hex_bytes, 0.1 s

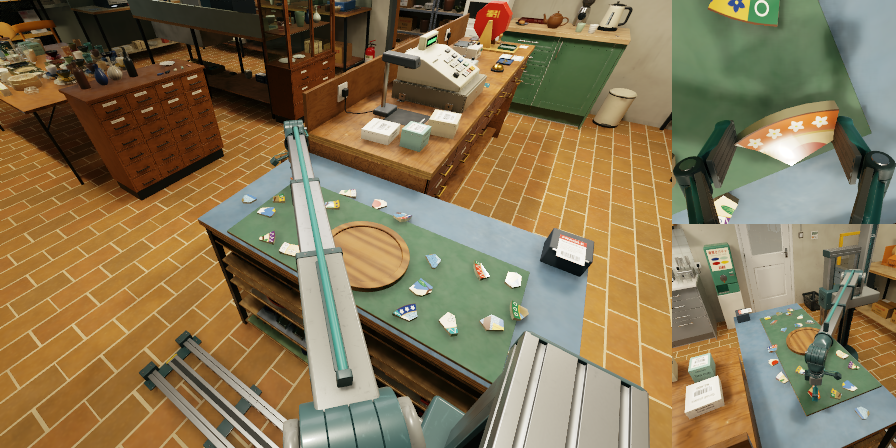R -153 741 1067, 0 100 0, -47 0 88, 77. Base. Camera 1601, 0 68 74, 100 0 0

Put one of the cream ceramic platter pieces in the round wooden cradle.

77C7317FD7FF8019CD424800800800
